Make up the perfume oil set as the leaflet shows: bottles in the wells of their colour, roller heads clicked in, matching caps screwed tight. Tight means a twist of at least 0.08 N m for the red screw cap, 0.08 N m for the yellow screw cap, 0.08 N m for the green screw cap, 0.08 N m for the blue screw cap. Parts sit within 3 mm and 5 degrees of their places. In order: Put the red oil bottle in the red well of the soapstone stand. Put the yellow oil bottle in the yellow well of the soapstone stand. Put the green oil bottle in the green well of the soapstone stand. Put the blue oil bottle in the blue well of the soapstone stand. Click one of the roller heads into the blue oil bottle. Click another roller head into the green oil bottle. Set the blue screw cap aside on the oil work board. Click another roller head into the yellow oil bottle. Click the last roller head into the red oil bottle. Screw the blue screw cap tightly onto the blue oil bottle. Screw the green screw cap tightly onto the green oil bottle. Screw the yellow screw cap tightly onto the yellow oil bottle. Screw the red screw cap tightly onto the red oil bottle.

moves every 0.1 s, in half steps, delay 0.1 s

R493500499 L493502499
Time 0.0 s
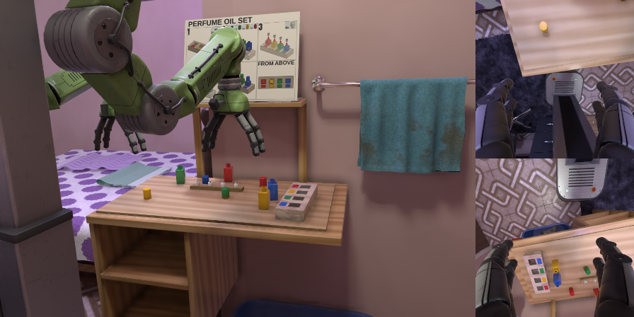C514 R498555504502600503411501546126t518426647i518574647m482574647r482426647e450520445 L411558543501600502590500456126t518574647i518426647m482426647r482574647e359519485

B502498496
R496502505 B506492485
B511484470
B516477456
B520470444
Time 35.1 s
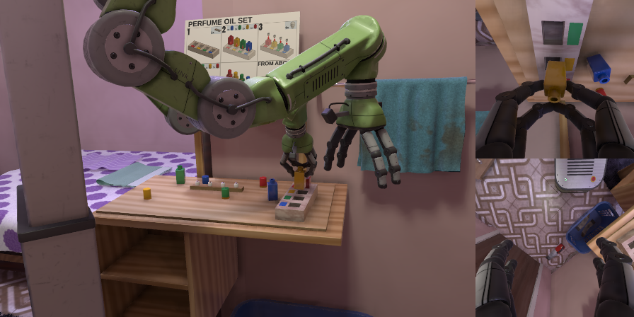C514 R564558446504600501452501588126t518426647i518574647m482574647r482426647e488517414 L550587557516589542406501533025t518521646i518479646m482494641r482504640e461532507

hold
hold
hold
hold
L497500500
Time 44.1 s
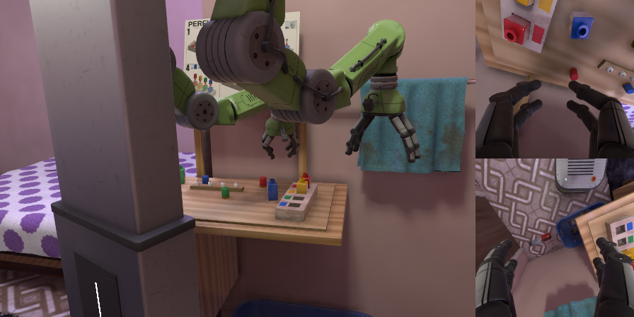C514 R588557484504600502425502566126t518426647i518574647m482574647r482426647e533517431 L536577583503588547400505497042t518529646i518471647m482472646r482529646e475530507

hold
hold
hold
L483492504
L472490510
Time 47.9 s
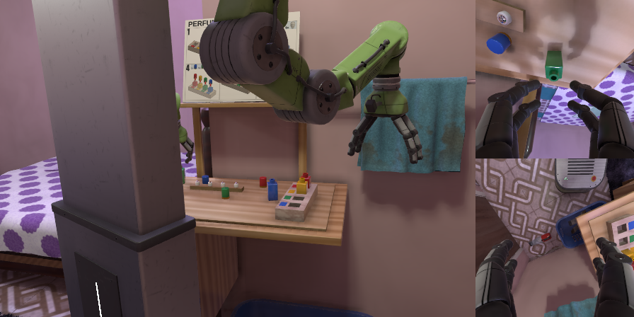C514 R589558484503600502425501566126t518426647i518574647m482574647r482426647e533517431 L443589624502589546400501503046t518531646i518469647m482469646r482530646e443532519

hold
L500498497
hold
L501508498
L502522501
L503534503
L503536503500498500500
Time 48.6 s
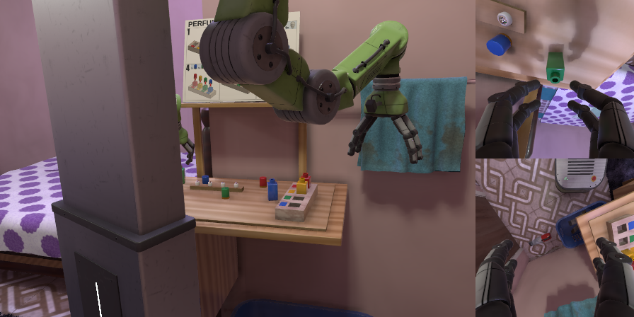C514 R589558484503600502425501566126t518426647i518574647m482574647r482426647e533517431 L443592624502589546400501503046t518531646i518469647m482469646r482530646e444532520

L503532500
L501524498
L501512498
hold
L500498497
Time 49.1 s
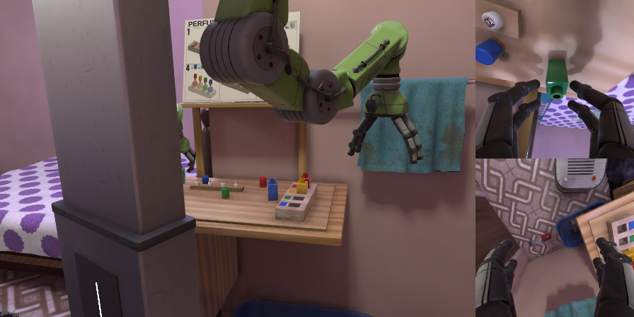C514 R589558484503600502425501566126t518426647i518574647m482574647r482426647e533517431 L444598625502589546400501502046t518531646i518469647m482469646r482530646e444532521

Lt500499500i500502500m500501500r500499500
Lt500494500i500507500m500507500r500493500
Lt500489500i500512500m500512500r500489500
Lt500489500i500512500m500512500r500489500
Lt500497500i500502500m500502500r500498500
Lt500493497i500513495m500511496r500489496
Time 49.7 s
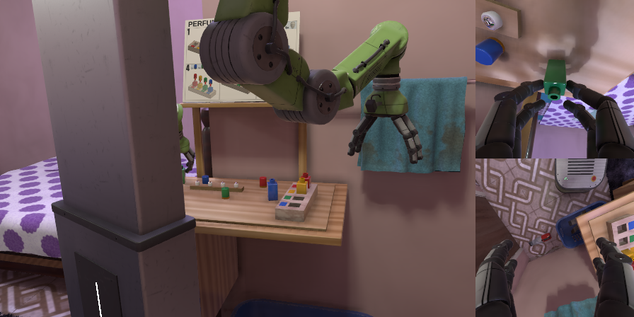C514 R589558484503600502425501566126t518426647i518574647m482574647r482426647e533517431 L444599625502589546400501503029t519522647i518478647m482480646r482520646e444532521

Lt500482492i500528487m500524488r500476488
Lt500475488i500537480m500533482r500467482
Li500535481m500522487r500478487
Lt500472487i500539480m500520489r500479489
hold
hold
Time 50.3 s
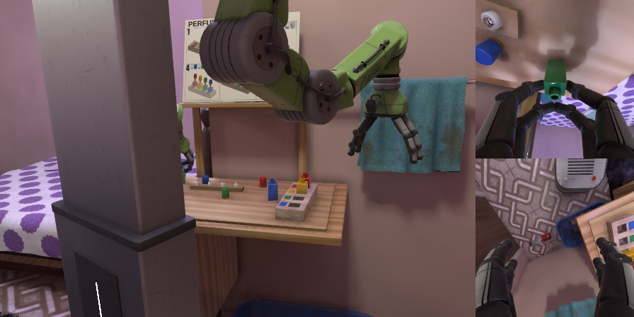C514 R589558484503600502425501566126t518426647i518574647m482574647r482426647e533517431 L444599625502589546400501503025t519521645i518479646m482495640r482505640e444532521

hold
L505478494
L513460488500502500500
L532450472500504500500
L552452455500504500500
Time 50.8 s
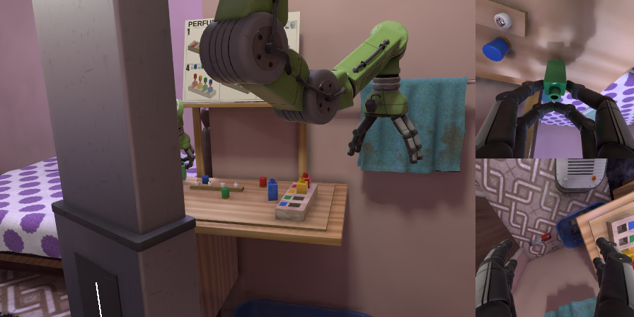C514 R589558484503600502425501566126t518426647i518574647m482574647r482426647e533517431 L447593623502589546400501504025t519521646i518479646m482494640r482504640e445533517

L571458443500506500500
L582466433500508500500
L589474429500508500500
L589478431498508499500
L589482434498508499500
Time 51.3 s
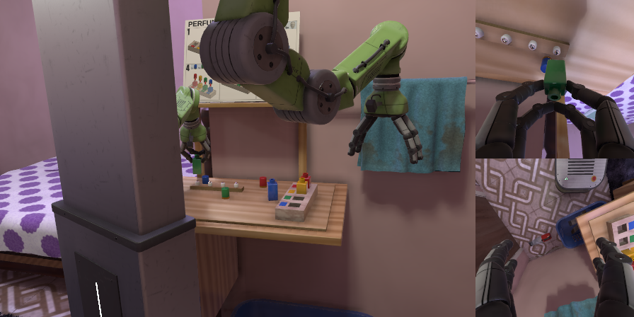C514 R589558484503600502425501566126t518426647i518574647m482574647r482426647e533517431 L467584606505589546400500510025t519521645i518479646m482494640r482504640e449537503

L589486434498508499500
L589486431500508500500
L590486427500508500500
L590488427498508499500
L592490431498508499500
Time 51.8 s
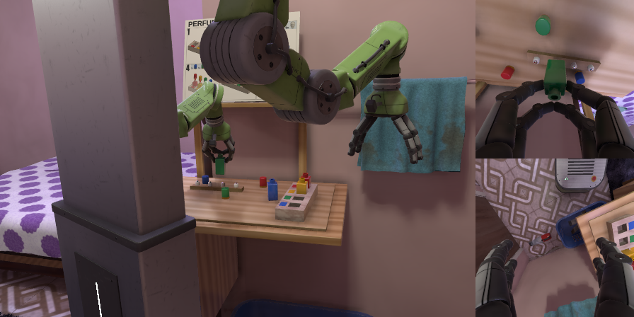C514 R589558484503600502425501566126t518426647i518574647m482574647r482426647e533517431 L489581588508589545401500516025t519521645i518479646m482494640r482504640e450538492

L587490433498510499500
L582488433498510499500
L583486432498508499500
L586484432500508500500
L587484430500508500500
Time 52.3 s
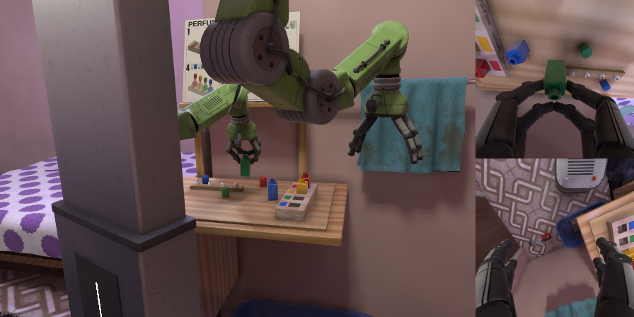C514 R589558484503600502425501566126t518426647i518574647m482574647r482426647e533517431 L509578572510589544403500523025t519521645i518479646m482494640r482504640e451538489

L586486429498508499500
L586490432498508499500
L586496434500510497500
L589506434498510499500
L586516437498508499500
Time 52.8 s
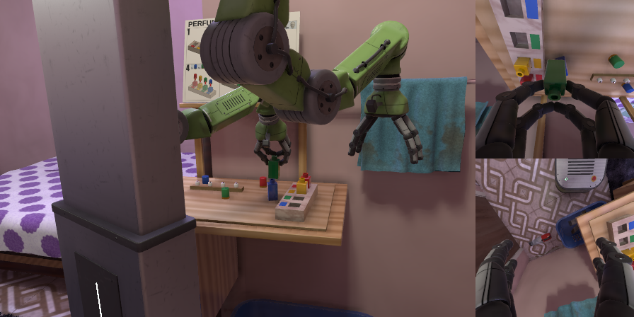C514 R589558484503600502425501566126t518426647i518574647m482574647r482426647e533517431 L534576552514589544405500530025t519521645i518479646m482494640r482504640e459537490

L570528447498506499500
L550538458
L527542475498504499500
L511536491
L501520498
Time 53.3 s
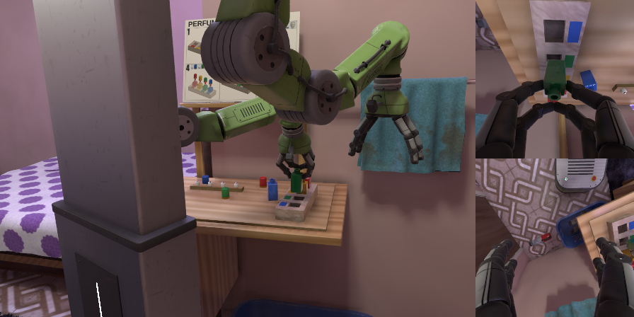C514 R589558484503600502425501566126t518426647i518574647m482574647r482426647e533517431 L546586543515589543406500534025t519521645i518479646m482494640r482504640e464537490

hold
hold
hold
hold
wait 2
L494498500
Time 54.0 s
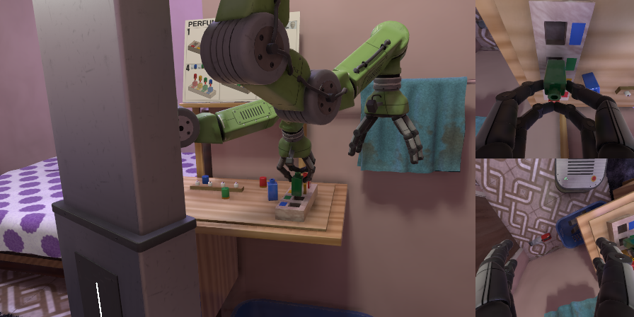C514 R589558484503600502425501566126t518426647i518574647m482574647r482426647e533517431 L546587543516589542406501534025t519521645i518479646m482494640r482504640e464537490

hold
hold
hold
L500504503500500497500
L503510505
L502516504500498497500
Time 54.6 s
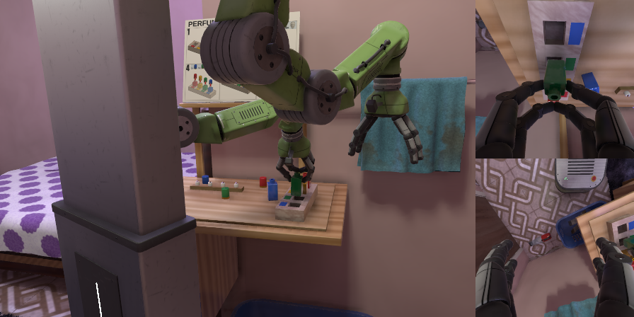C514 R589558484503600502425501566126t518426647i518574647m482574647r482426647e533517431 L546587543517589542406502534025t519521645i518479646m482494640r482504640e464537490

L499518502
L497514500
L498510499
hold
hold
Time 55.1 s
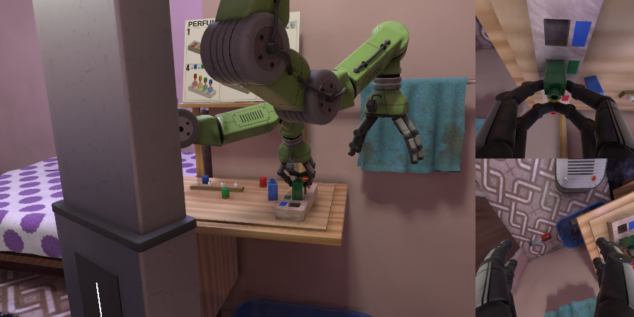C514 R589558484503600502425501566126t518426647i518574647m482574647r482426647e533517431 L546591544517589542406502533025t519520645i518479646m482494640r482504640e464538490

hold
L499510502
L499520502
L497522500
L496516499
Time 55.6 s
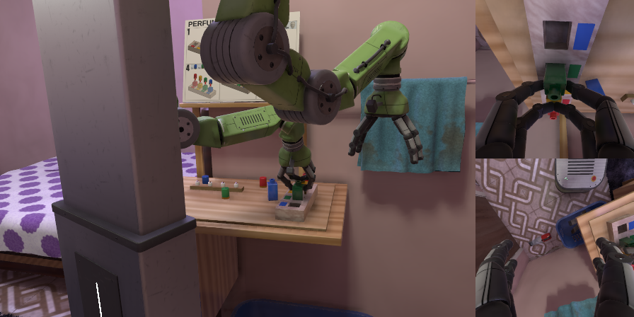C514 R589558484503600502425501566126t518426647i518574647m482574647r482426647e533517431 L546594544517589542406502533025t519520645i518479646m482494640r482504640e464538490

hold
hold
hold
L497500500t500486495i500522492m500511495r500489495
Lt500501500i500501500m500501500r500499500
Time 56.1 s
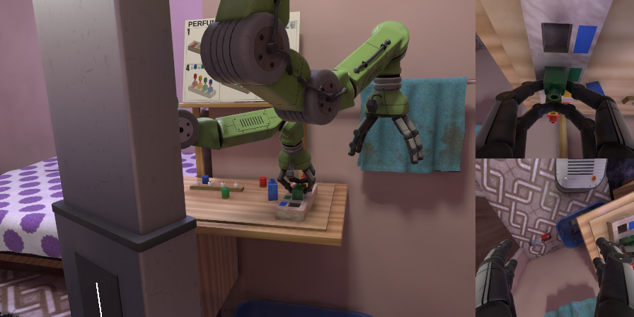C514 R589558484503600502425501566126t518426647i518574647m482574647r482426647e533517431 L546596544517589542406503533026t519521646i518479646m482494641r482505641e464538490

Li500499500m500499500r500501500
Lt500501500i500499500m500499500r500501500
Lt500501500i500499500m500499500r500501500
Lt500502500i500499500m500498500r500502500
Lt500507500i500494499m500487502r500514502
Li500493500m500484504r500518504
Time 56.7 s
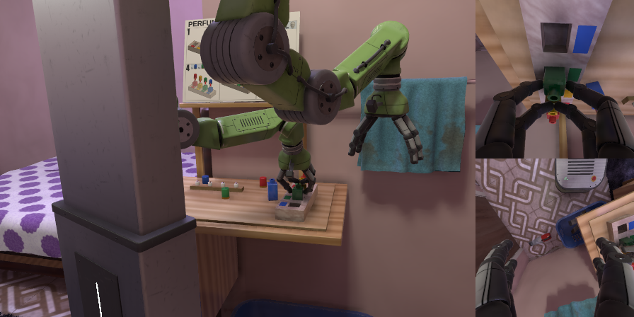C514 R589558484503600502425501566126t518426647i518574647m482574647r482426647e533517431 L546596544517589542406502533033t519524646i518475647m482491642r482508641e464538490

Lt500503501i500496500m500485504r500516504
Lm500490503r500510503
Li500501500r500506501
Lm500497501
hold
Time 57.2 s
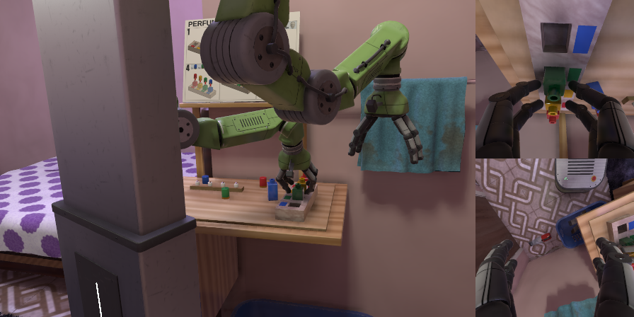C514 R589558484503600502425501566126t518426647i518574647m482574647r482426647e533517431 L546596544517589542406502533042t519529647i518471646m482473646r482527646e464538490

hold
L497480500m500499500r500501501
L496460499
L492440503500498500500
L487434512500492500500t500503500i500498500m500498500r500502500
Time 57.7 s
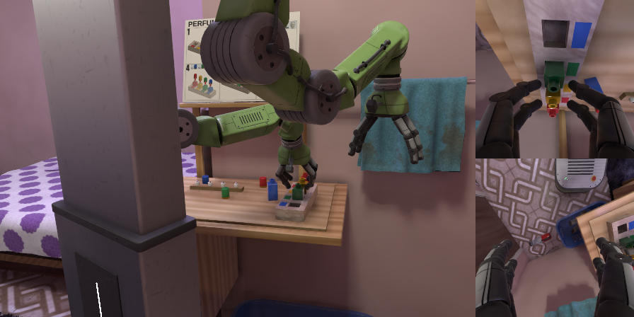C514 R589558484503600502425501566126t518426647i518574647m482574647r482426647e533517431 L545589544517589542406503533041t519528647i518471646m482471647r482529647e463537490

L474446530500484500500m500498500
L459470547499476502500t500502500m500498500
L448492566500466503500
L443508575500462503500
L443518572500464503500
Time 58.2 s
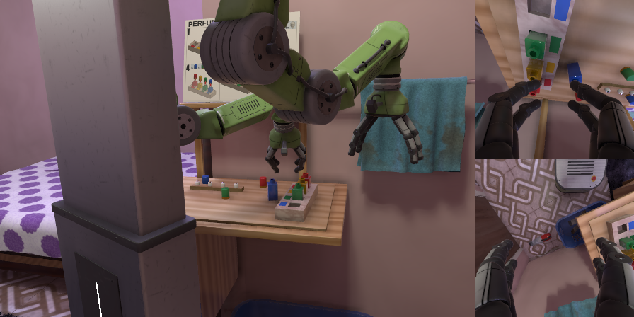C514 R589558484503600502425501566126t518426647i518574647m482574647r482426647e533517431 L535583558506589545401502510046t519531647i518469646m482469647r482531647e465536493

L450520560502470501500
L463520539502480501500
L477520523502488501500
L488514508
hold
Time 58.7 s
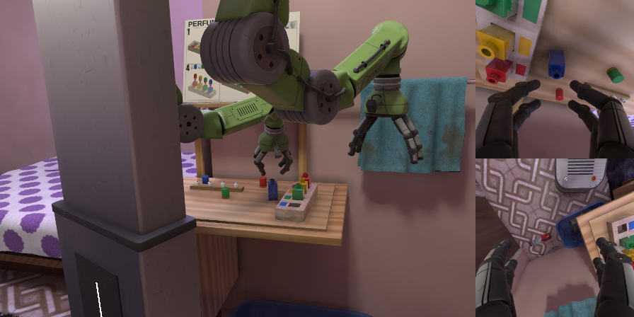C514 R589558484503600502425501566126t518426647i518574647m482574647r482426647e533517431 L527588568498589545400501494046t519531647i518469646m482469647r482531647e465536497

hold
hold
hold
L500514500500498500500
L500530503
L500540503
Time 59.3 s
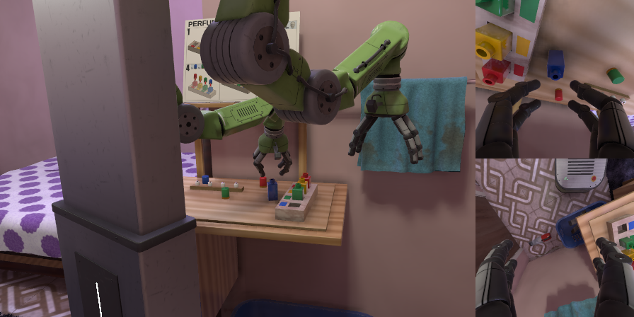C514 R589558484503600502425501566126t518426647i518574647m482574647r482426647e533517431 L528590568497589545400500493046t519531647i518469646m482469647r482531647e466536497

L497540500
L497534500
L497522500
L498512499
hold
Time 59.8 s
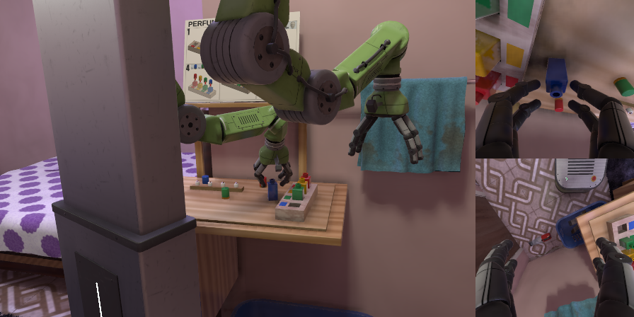C514 R589558484503600502425501566126t518426647i518574647m482574647r482426647e533517431 L528599569497589545400500493046t519531647i518469646m482469647r482531647e466537497

hold
Lt500497500i500502500m500503500r500497500
Lt500491500i500508500m500509500r500491500
Lt500487500i500512500m500512500r500488500
Lt500488500i500512500m500512500r500487500
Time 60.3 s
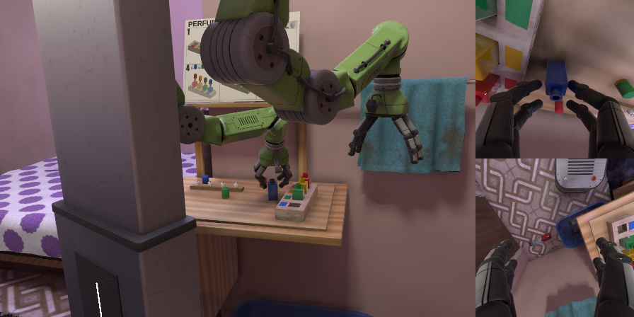C514 R589558484503600502425501566126t518426647i518574647m482574647r482426647e533517431 L528599569497589545400501493031t519523647i518476646m482476647r482524647e466537497

Lt500501500i500505500m500506500r500494500
Lt500497498i500502499m500501499r500499499
L497500500500498500500t500486495i500516494m500514494r500487494
Lt500475490i500529487m500527487r500473487
L498498499t500469485i500540478m500534480r500466480
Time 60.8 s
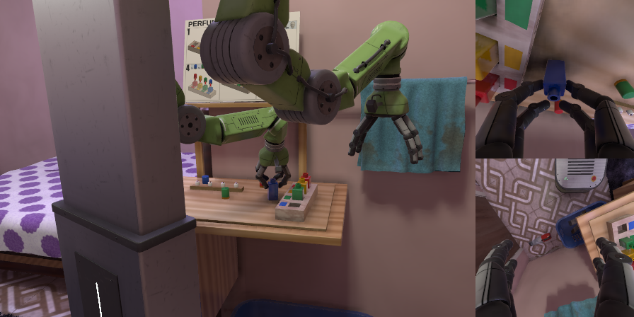C514 R589558484503600502425501566126t518426647i518574647m482574647r482426647e533517431 L527599569497589545400500492026t519520647i518478647m482494642r482506642e466537497

Lt500471486m500523486r500476486
Lt500472487i500539480m500521488r500478488
Lt500474488i500538482m500520489r500480489
Li500536482m500519489r500481489
L497496497t500476490i500534484m500517491r500483491
L495486490t500477490i500533485m500516491r500484491
L491472477m500515492r500485492
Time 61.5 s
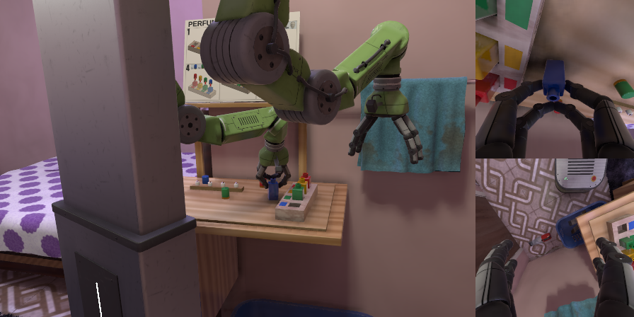C514 R589558484503600502425501566126t518426647i518574647m482574647r482426647e533517431 L527598568497589545400500492026t519519647i518478647m482495642r482505642e466537497

L485460450t500478491i500532486r500486492
L479454426m500514493
L478454409500502500500t500479491i500531487r500487493
L482456405
L496460404500510500500i500530487m500513493
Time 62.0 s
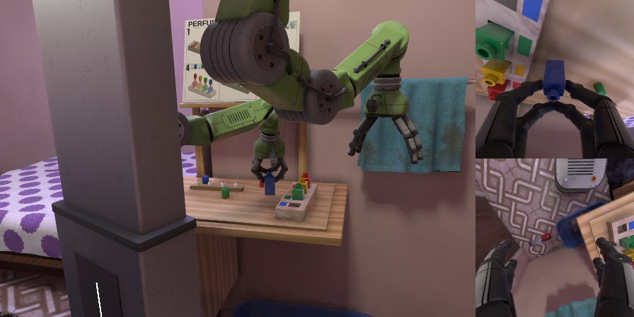C514 R589558484503600502425501566126t518426647i518574647m482574647r482426647e533517431 L523587550498589546400501493026t519519647i518478647m482494642r482505642e455539488

L515468410500518500500
L542482428499530502500
L565496443499538502500
L577506461500542500500
L570514474500538500500
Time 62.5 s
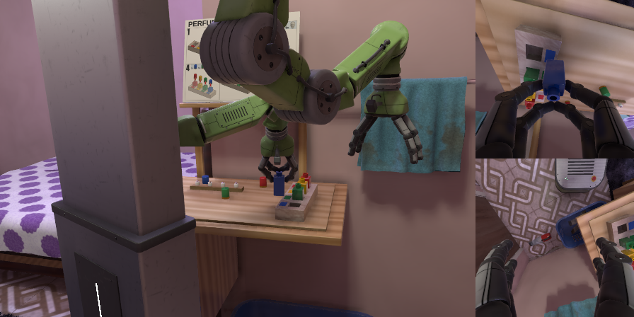C514 R589558484503600502425501566126t518426647i518574647m482574647r482426647e533517431 L534583532510589545402501520026t519519647i518478647m482494642r482505642e454538485

L551518484500528500500
L529518488498518499500
L512512492
hold
hold
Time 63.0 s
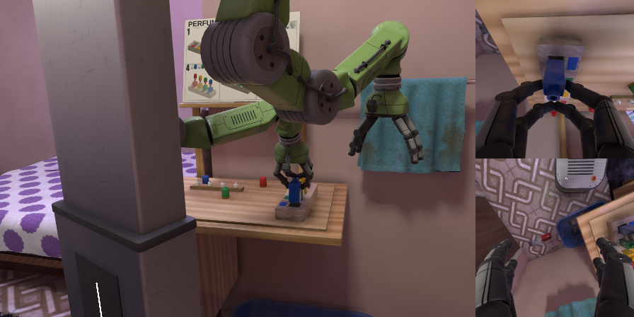C514 R589558484503600502425501566126t518426647i518574647m482574647r482426647e533517431 L542587530516589543406501534026t519519647i518478647m482494642r482505642e457538485

hold
hold
L497504500501500498500
L496508502501498496500t499480492r500488494
L496514502
L497516503501498498500
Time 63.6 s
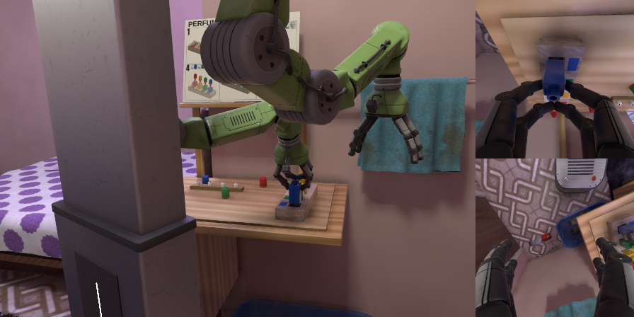C514 R589558484503600502425501566126t518426647i518574647m482574647r482426647e533517431 L542588530517588543406502533026t518519647i518478647m482494642r482505642e456539485

L499516502
L498512499
L498506499
hold
Li500529488m500512494
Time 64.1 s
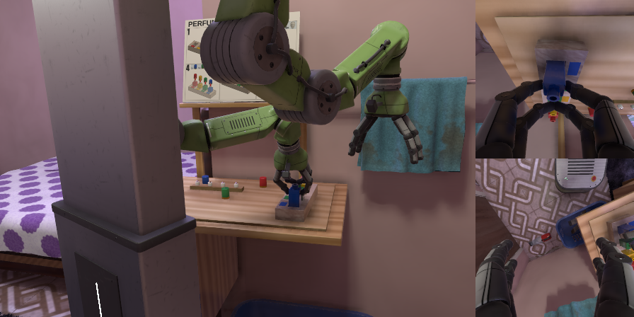C514 R589558484503600502425501566126t518426647i518574647m482574647r482426647e533517431 L542592530517588544405502532026t518519647i518478647m482494642r482505642e456539485

hold
L498500499
L498510499
L498518496
L497520497
L497514500
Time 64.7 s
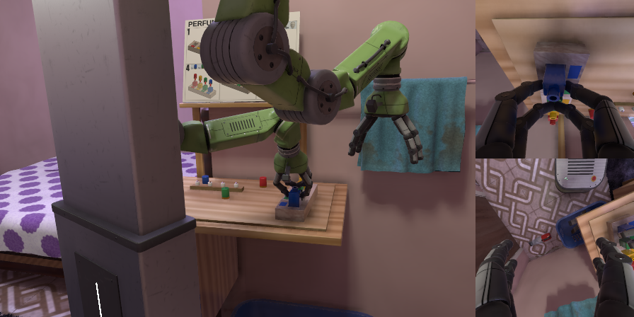C514 R589558484503600502425501566126t518426647i518574647m482574647r482426647e533517431 L541595530517588544405502532026t518519647i518478647m482494642r482505642e456539485

hold
L498500499
hold
hold
L498500499t501485495i500522492m500509496r500491496
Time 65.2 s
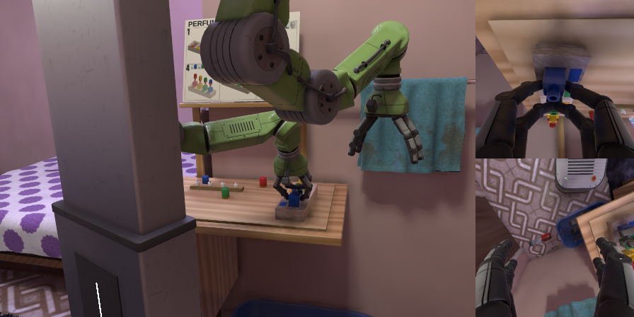C514 R589558484503600502425501566126t518426647i518574647m482574647r482426647e533517431 L541596530517588544405502532026t518519647i518478647m482494642r482505642e456540485

Lt500495499i500508498m500503499r500497499
Lt500501500i500499500m500499500r500501500
hold
Lt500501499i500498500m500499500r500501500
Lt500501500i500498500m500498500r500502500
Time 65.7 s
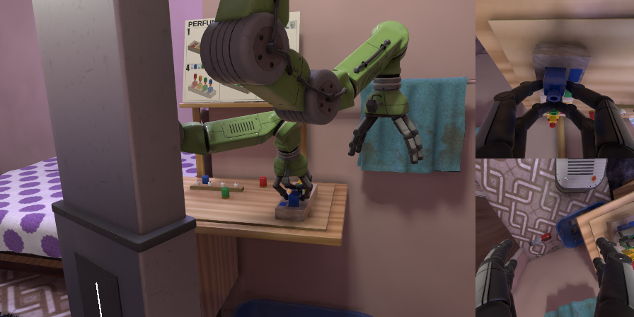C514 R589558484503600502425501566126t518426647i518574647m482574647r482426647e533517431 L541596530517588544405502532031t518522647i518476647m482492643r482507643e456540485

Lt500505500i500495500m500492501r500508501
Lt500509500i500492500m500483503r500517503
Lt500507499i500495500m500483503r500517503
Lt500502499i500499499m500487502r500513502
Li500502499m500493501r500507501
